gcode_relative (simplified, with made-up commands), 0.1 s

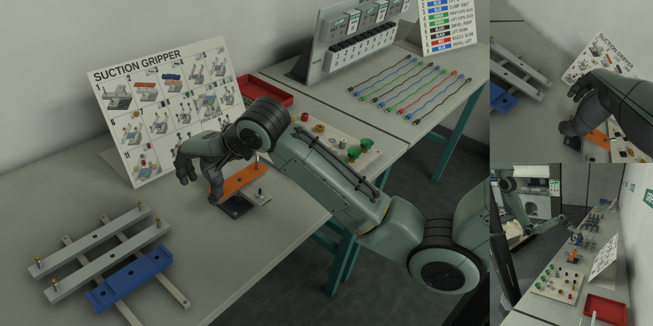R 448 -444 117, 1 -8 -100, 40 -91 8, 61, tips 20 15 149, 31 96 150, 8 94 150, -14 48 80. Base. Camera 611 142 669, -32 -71 -62, -93 36 6

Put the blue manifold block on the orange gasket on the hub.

G91 G1 X17.0 Y9.7 Z-3.6 A0.0 B0.0 C0.0 S54.1
M100 (thumb) 0.0 -4.0 0.0
M100 (index) 0.0 -3.2 0.0
